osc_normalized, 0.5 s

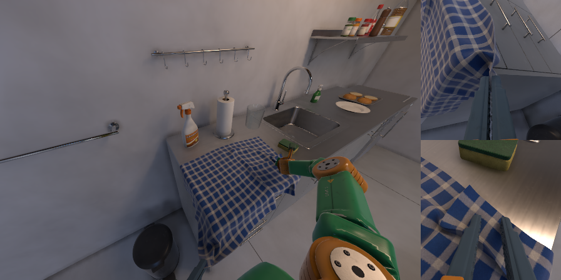R 359 -615 926, 35 -70 -63, -90 -44 -1, 25. L 221 -69 908, 41 -71 -58, -63 24 -74, 2. Head -30 38. Camera 124 -39 1460, 68 -40 -61, -50 -87 0

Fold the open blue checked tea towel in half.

[-0.007, -0.198, -0.013, -0.038, -0.018, -0.020, 0.38, -0.002, 0.000, 0.000, -0.003, -0.003, 0.000, 0.93, 0.000, 0.000]
